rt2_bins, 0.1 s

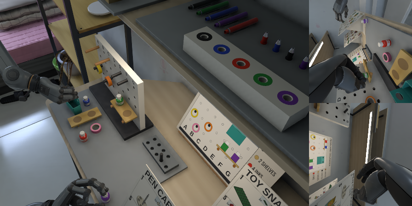R 488 -360 179, 79 -61 -1, 40 50 77, 27, tips 17 25 123, 26 69 125, 6 68 125, -13 40 67. L 531 99 159, 85 15 -50, -22 97 -8, 0, tips 15 -40 124, 24 -49 124, 6 -44 73, -13 -41 64. Camera 476 -727 921, 30 62 -73, 90 -44 0

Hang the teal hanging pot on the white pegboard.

0 128 128 128 128 128 128 184 128 128 128 128 128 128 128 128 128 128 128 128 119 139 118 126 133 131 255 128 128 128 128 128 128 128 128 129 128 128 128
